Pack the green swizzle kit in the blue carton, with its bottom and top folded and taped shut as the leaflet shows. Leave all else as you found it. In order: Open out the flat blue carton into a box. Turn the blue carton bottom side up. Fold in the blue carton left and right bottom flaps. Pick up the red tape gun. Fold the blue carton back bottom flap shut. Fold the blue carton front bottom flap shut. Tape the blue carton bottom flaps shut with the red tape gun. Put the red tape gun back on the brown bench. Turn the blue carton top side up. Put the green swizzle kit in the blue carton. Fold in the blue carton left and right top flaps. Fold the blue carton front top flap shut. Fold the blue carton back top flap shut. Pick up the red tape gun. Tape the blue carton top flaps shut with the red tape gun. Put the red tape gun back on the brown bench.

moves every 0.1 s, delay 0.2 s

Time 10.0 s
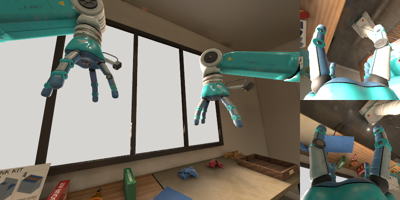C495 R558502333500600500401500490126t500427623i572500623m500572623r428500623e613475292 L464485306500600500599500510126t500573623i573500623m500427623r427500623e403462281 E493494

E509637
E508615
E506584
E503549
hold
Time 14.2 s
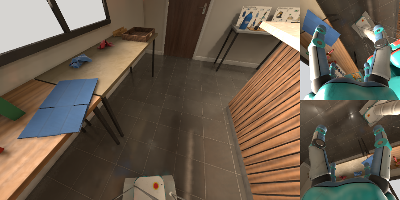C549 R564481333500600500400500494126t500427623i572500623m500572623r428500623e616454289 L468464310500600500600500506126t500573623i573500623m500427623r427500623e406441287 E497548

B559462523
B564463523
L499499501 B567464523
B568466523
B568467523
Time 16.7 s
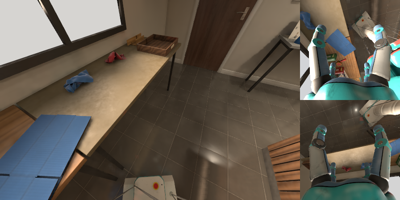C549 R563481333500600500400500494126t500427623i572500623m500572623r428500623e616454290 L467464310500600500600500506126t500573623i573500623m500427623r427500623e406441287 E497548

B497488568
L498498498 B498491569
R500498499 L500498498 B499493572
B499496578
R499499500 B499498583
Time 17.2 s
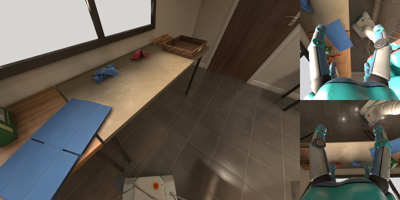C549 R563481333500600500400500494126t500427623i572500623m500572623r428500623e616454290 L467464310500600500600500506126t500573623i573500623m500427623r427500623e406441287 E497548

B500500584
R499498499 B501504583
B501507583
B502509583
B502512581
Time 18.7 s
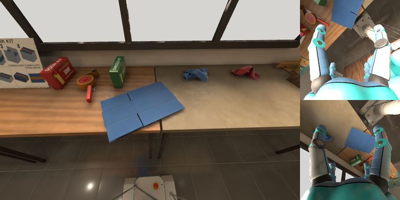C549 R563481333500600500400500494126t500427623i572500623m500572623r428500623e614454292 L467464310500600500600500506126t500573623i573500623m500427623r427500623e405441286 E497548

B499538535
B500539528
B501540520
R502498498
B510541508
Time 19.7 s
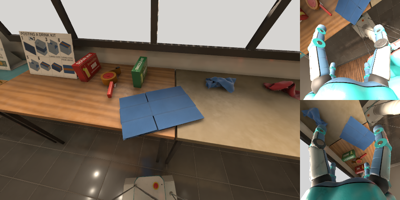C549 R563481332500600501400500494126t500427623i572500623m500572623r428500623e616454291 L467464310500600501600500506126t500573623i573500623m500427623r427500623e406441289 E497548

hold
hold
hold
hold
R495503512 L496503513
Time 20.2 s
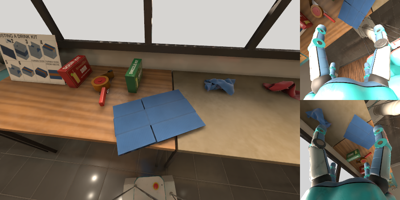C549 R564481330500600500400500494126t500427623i572500623m500572623r428500623e618453286 L467464308500600500600500506126t500573623i573500623m500427623r427500623e406440284 E497548

hold
hold
hold
hold
B500500500
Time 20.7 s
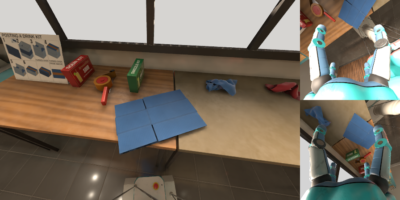C549 R563482333500600499400500494126t500427623i572500623m500572623r428500623e616453288 L467465310500600499600500506126t500573623i573500623m500427623r427500623e407441285 E497548

R498503505 L498503505
R499505500e499505501 L500504500e499506500
R504509496500501500500e503510498 L504509498500501500500e503512501
R504516496e503516498 L504516499e503518501
R501520498e501520499 L500520499e500522501
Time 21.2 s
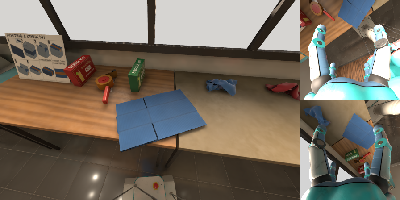C549 R563482333500600500400500494126t500427623i572500623m500572623r428500623e616454289 L467464310500600500600500506126t500573623i573500623m500427623r427500623e406441287 E497548

R498522500e500521500 L498523498e498523500
R498522500e499522501 L498523498e498523500
R499520500e499521501 L499520498500499500500e498522500
R500518499e499519500 L500517499e499519500
R500518499e500519500 L500518499e500520500
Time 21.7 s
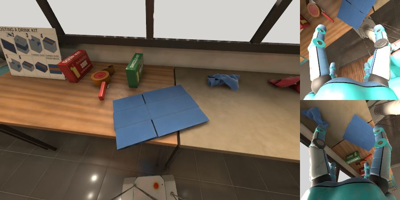C549 R563483332500600500400500495126t500427623i572500623m500572623r428500623e616454289 L468466310500600500600500505126t500573623i573500623m500427623r427500623e406442287 E497548

R500519499e500520500 L500519499e500521500
R500520499e500521500 L500520498e500522500
R500520499e500522500 L500520499e500522500
R500521499e501523500 L500521499e500524501
R500519498e501521500 L500519499e500521501
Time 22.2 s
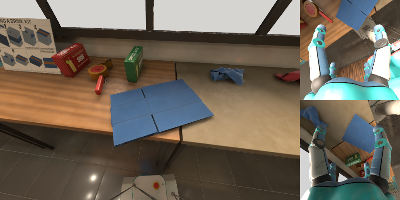C549 R563483333500600499400500495126t500427623i572500623m500572623r428500623e616453289 L467466310500600500600500506126t500573623i573500623m500427623r427500623e406442287 E497548

R500517498500499500500e500518500 L500517498e500519500
R500517499e500519500 L500517499e500520500
R500519499e500521500 L500519499e500522501
R500519499e500520500 L500519499e500521501
R500519499e501520500 L500519499e500521501
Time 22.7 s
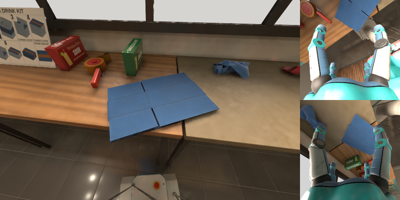C549 R563483333500600499400500494126t500427623i572500623m500572623r428500623e616453289 L467465310500600500600500506126t500573623i573500623m500427623r427500623e406442288 E497548

R500518499e500520500 L500518498e500520501
R500515499e500519500 L500515498e501518500
R500510499e499515501 L500510499e501515500
R500505499 L500505499
hold
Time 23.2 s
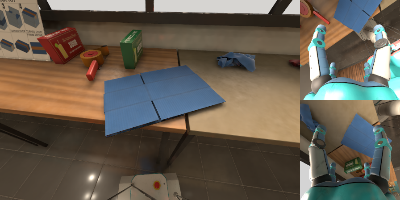C549 R563482333500600499400500494126t500427623i572500623m500572623r428500623e616453289 L467465310500600500600500506126t500573623i573500623m500427623r427500623e406442288 E497548

hold
R500499498
hold
hold
R500501499e500503500 L500501499e500504500
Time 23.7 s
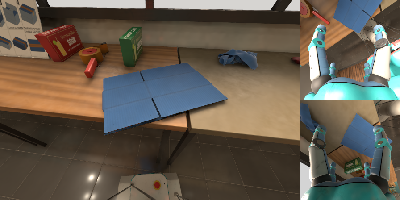C549 R563482332500600499400500494126t500427623i572500623m500572623r428500623e616452290 L467464310500600500600500506126t500573623i573500623m500427623r427500623e406441288 E497548

R500507499e500509500 L500507499e500510500
R500516499e500517500 L500515499e500518501
R500522500e501522500 L500522499e500524502
R500526499e502525501 L500526499e499526502
R500524499e502523500 L500525499e499525502
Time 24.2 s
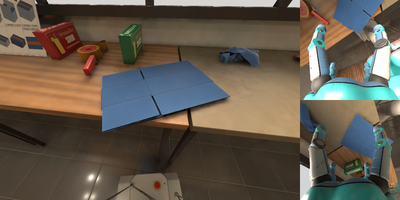C549 R563481332500600499400500494126t500427623i572500623m500572623r428500623e616452290 L467464310500600500600500506126t500573623i573500623m500427623r427500623e406441288 E497548

R500521499e501522501 L500522499e499523502
R500516499e501519501 L500516499e501520502
R500508498e500514501 L500507499e502513501
hold
hold
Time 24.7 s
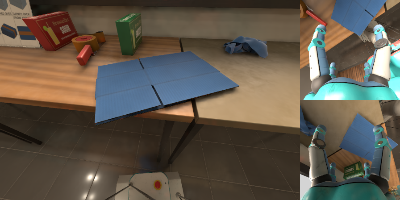C549 R563483332500600499400500494126t500427623i572500623m500572623r428500623e617452290 L467465310500600500600500506126t500573623i573500623m500427623r427500623e405443289 E497548

hold
hold
L500500499
E502490
E505465
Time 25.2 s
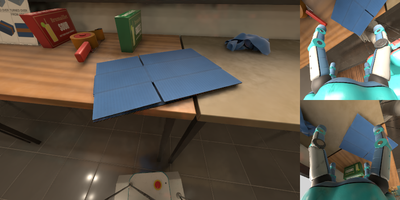C549 R563481332500600499400500494126t500427623i572500623m500572623r428500623e617451290 L467463310500600500600500506126t500573623i573500623m500427623r427500623e406441289 E497548

E508436
E510416
E510418
E508441
hold
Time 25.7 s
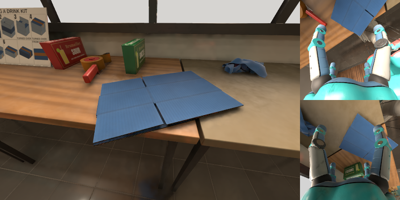C540 R566484329500600499400500496126t500427623i572500623m500572623r428500623e618455285 L469467309500600500600500504126t500573623i573500623m500427623r427500623e407445290 E498539

hold
hold
hold
hold
hold
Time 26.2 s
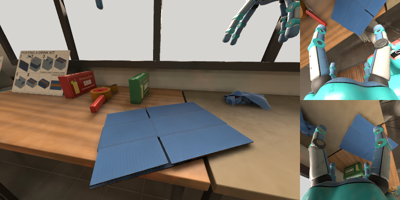C525 R569490325500600499400500500126t500427623i572500623m500572623r428500623e620460279 L472472308500600500600500500126t500573623i573500623m500427623r427500623e409450292 E500524

R501501501501494502500t500502500i498500500m500498500r502500500e504497496 L498502499500497499500t500497500i497500500m500503500r503500500
R502504502502489503500t500511500i489500500m500489500r511500500 L495506499499494497500t500489500i489500500m500511500r511500500e488501496
R502505502503486503500t500512500i488500500m500488500r512500500e507499494 L494507498499492496500t500488500i488500500m500512500r512500500
R501506503503486504500t500510499i489500499m500489499r511500499 L494507498499492496500t500490500i489500500m500511500r511500500e484500494
R502506503502486504500t500507499i490500499m500490499r510500499 L495507498499492496500t500493500i489500500m500511500r511500500
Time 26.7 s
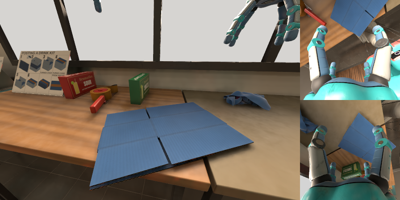C525 R570491325498600500400498495126t500429623i571500623m500571623r429500623e621460278 L472474308501600499600499503126t500571623i571500623m500429623r429500623e407451291 E500524

R502507503502486504500t500506500i489500500m500489500r511500500 L495507498499492496500t500495500i489500500m500511500r511500500e485500493
R502505503503486504500t500505500i488500500m500488500r512500500 L494506498499493496500t500495500i489500500m500511500r511500500
R503505502503486504500t500506500i495500500m500495500r505500500 L494506498499493496500t500494500i496500500m500504500r504500500e485499492
R504505502503486503500t500507500i495500500m500495500r505500500 L495507498499492496500t500493500i496500500m500504500r504500500
R503506503502486503500t500508500i497500500m500497500r503500500 L495507499499492496500t500492500i496500500m500504500r504500500
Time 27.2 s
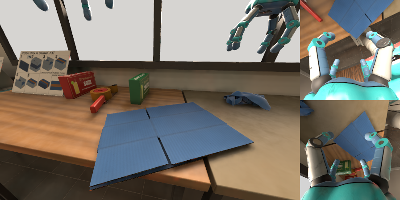C525 R570495328490599504406492466092t500445623i550500623m500550623r450500623e624463276 L469479308510600498598491519092t500555624i551500623m500449623r449500623e399451288 E500524

R502505503502486504500t500505501i486500499m500486499r514500499 L495507499499492496500t500499500i492500499m500508499r508500499
R502505503502486504500t500499500i498500500m500498500r502500500 L495507499499492496500t500488498i475500495m500525495r525500495
R503505503503486504500t500503500i495500500m500495500r505500500 L495506498499493496500t500498500i499500500m500501500r501500500
R502506503503486504500t500502499i505500500m500505500r495500500 L495507498499493496500t500499500i506500501m500494501r494500501
R502506503502486504500t500502500 L495507498499492496500
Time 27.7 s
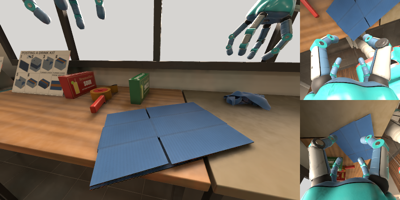C525 R572499330482598504419488442073t500453624i540500623m500540623r460500623e627466274 L466483308517598498593484533071t500546623i539500622m500461622r461500622e393453285 E500524

R502505503502486503500i504500500m500504500r496500500 L494507498499492496500
R502505503503486503500 L494507498499492496500
R502505503503486504500 L495507498499492496500
R502505503502486504500 L495506498499493496500
R502505503502486504500 L495506498499493496500e488511493
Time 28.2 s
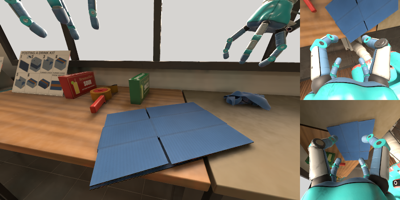C525 R573503332475597503438486423076t500455623i545500623m500545623r455500623e628470273 L464488307525597499586478546075t500545623i544500623m500456623r456500623e386457281 E500524

R502505503503486504500 L495507498499492496500
R502505503503486504500 L495507498499492496500
R502505503502486503500 L495506498499492496500
R502506503502486503500 L495507498499493496500
R502505503503486504500 L495507499499493496500
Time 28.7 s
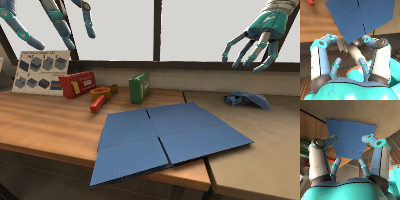C525 R574506333468595500459486410076t500455623i545500623m500545623r455500623e628473274 L461492306531595501578474557076t500545623i545500623m500455623r455500623e380461277 E500524

R502505503503486504500 L495507498499492496500
R502505503503486504500 L495506498499492496500
R502506503503487504500 L494506499499492496500
R502507502503487504500 L494506499499492496500
R501507501504487505500 L495507498499492496500
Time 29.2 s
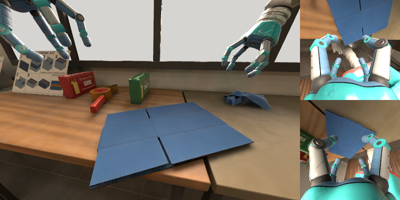C525 R575510336461592494488489401076t500455623i545500623m500545623r455500623e626477275 L459497306539592504565469569076t500545623i545500623m500455623r455500623e375464272 E500524

R500507501505488506500 L495507498499493496500
R500509500506489506500 L495507498499493496500
R500511500506489507500 L495508498500493496500
R499511499506489508500 L497510498500494495500
R498511499507490508500 L498512499500495494500
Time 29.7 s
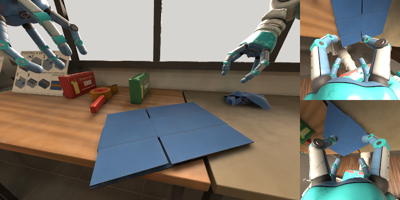C525 R575515337454589492512497401076t500455623i545500623m500545623r455500623e626481275 L456501306545589508552467579076t500545623i545500623m500455623r455500623e370467267 E500524

R498512498507490508500 L498514500500496494500
R499513498507490508500 L499515499501497494500
R499512499507490508500 L501517499501498493500
R498512499507490508500 L502519499502499492500
R498512499506490509500 L502521500502499491500
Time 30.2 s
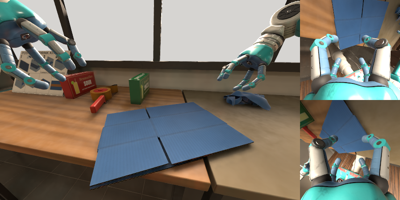C525 R574522337443582492531512406076t500455623i545500623m500545623r455500623e627488273 L455509306553584513541462583076t500545623i545500623m500455623r455500623e365471261 E500524

R498512499507490509500 L503522500502500491500
R498512499507490508500 L504521500502500492500
R498512499507490508500 L504521500503500492500
R499512499507490508500 L504522500503500491500
R499513499507490508500 L503523500502500491500
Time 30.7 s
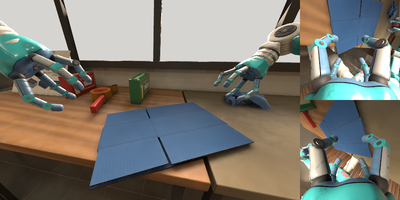C525 R573530336433573490545529415076t500455623i545500623m500545623r455500623e626496271 L457521306565574516534453582076t500545623i545500623m500455623r455500623e363479256 E500524

R498513499507489508500 L503522500502499492500
R498512499506489508500 L503522499502500492500
R498512499506490508500 L503522499503500492500
R499512499507490508500 L503522500503500491500
R499511499507491508500 L503520501502500492500
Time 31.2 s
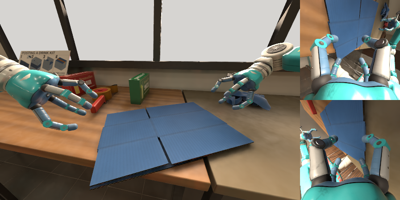C525 R572536336425565485553545429076t500455623i545500623m500545623r455500623e622502273 L459532307575564519526446580076t500545623i545500623m500455623r455500623e362490252 E500524

R500506499504494505500 L502512500501500495500
hold
R500498499
hold
hold
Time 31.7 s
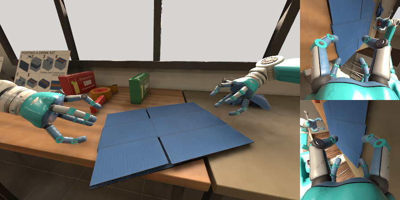C525 R571542336420557480557558442076t500455623i545500623m500545623r455500623e617505274 L460542307582553521519440578076t500545623i545500623m500455623r455500623e363499249 E500524

hold
R500497499 L500497499
R500496499 L501496499
hold
hold
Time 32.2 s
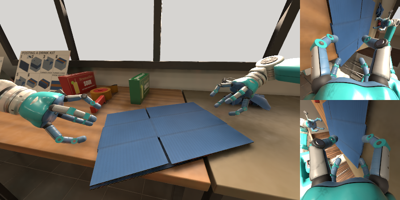C525 R571542336421557480557558441076t500455623i545500623m500545623r455500623e617505275 L460541307582553521519440578076t500545623i545500623m500455623r455500623e363499249 E500524

hold
R499503499501500499500 L501503500500500502500
R497508499501500498500 L504509501499500503500e503499509
R494513498500500498500 L506513502499500504500
R493515498500500498500 L507514503499500505500
R494513498501500497500 L507512502499500505500
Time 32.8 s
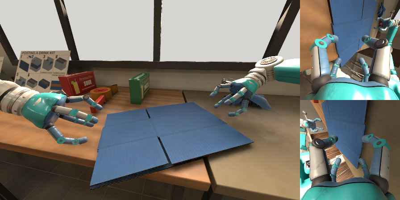C525 R571543336421559480557558442076t500455623i545500623m500545623r455500623e617506274 L461543307581555520521441578076t500545623i545500623m500455623r455500623e364498251 E500524

R495510498 L507510501499500505500
R496505499 L504506501
R497501499 L503502501
R497498499 L502500500
R497498498 L502499500
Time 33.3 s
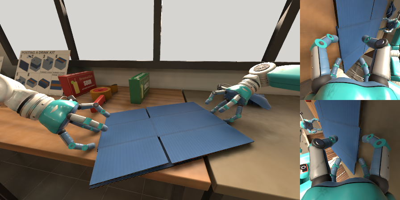C525 R568550335423561481559556442076t500455623i545500623m500545623r455500623e616508274 L464550309576562519525444579076t500545623i545500623m500455623r455500623e367500256 E500524

R497498498 L502499500
R498499499 L502500500
R499499499 Lm500499500
Li501500500
Lm500498500
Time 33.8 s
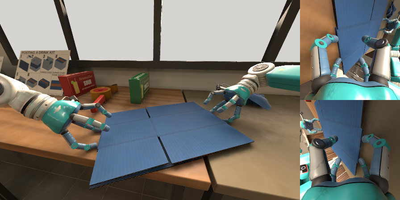C525 R566550335423561481559556442076t500455623i545500623m500545623r455500623e616509274 L465550309576562519525444579075t500545623i544500623m500456623r455500623e368501257 E500524

Li502500500
hold
R498499499
R496499499 Lm500497500
R495498499
R496496499m500502501 Li503500500
R497494499
R497491499 Lm500496500
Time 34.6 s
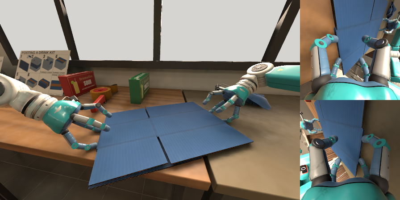C525 R565550335424562481559556442076t500455623i545500623m500545623r455500623e616509274 L465550309576562519525444579075t500545623i544500623m500456623r455500623e368501257 E500524

R498489499
R498488499i500500501m500499500
R498488499m500498500 Li503500500
R497488499
R497488499i499500500
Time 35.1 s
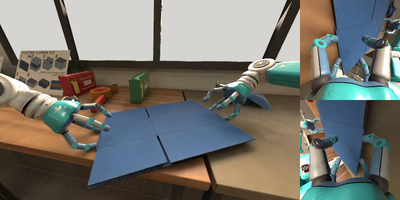C525 R565547335424562481560556442078t500455623i546500623m500547624r455500623e617508274 L465550309576562519525444579076t500545623i544500623m500456623r455500623e368501257 E500524

R496488499i498500500m500498500
R496487498m500497500 Lm500496501
R495486498
R495486499i498500500 Li503500501
R494487499 Lm500496501
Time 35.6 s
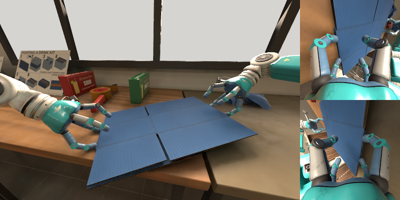C525 R564541334424562481560555442078t500455623i546500623m500546623r455500623e618506273 L465550309576562519525445579076t500545623i545500623m500455623r455500623e368501257 E500524

R493487499i497500500m500497499
R493487499
R492487498i497500500m500496500
R492488497500500501500
R492492498
